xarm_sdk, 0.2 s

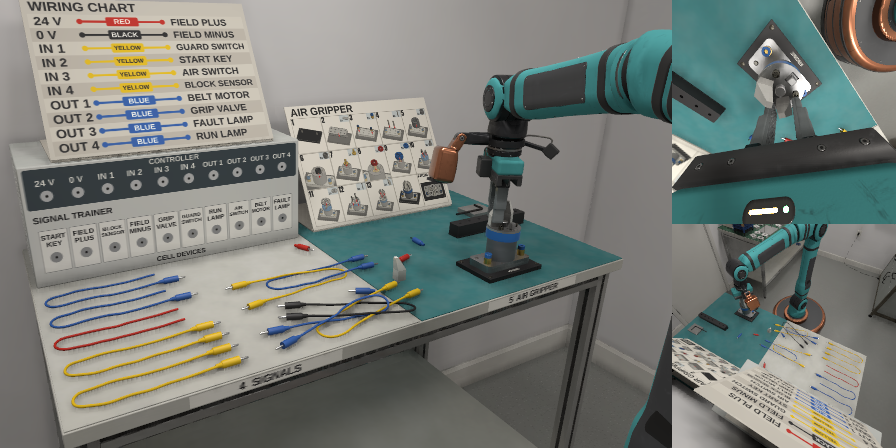R 592 -3 115, 1 1 -100, -99 16 0, 23. Base. Camera -397 497 485, 92 -17 -35, -17 -98 2
arm.set_servo_cartesian([592.1, -2.5, 115.3, -179.7, 0.4, -99.3])
arm.set_gripper_position(181)
base.move(0.0, 0.0, 0.0)

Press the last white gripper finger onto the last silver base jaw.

arm.set_servo_cartesian([592.0, 0.6, 149.6, -179.8, 0.4, -99.1])
base.move(0.0, -0.1, 0.0)
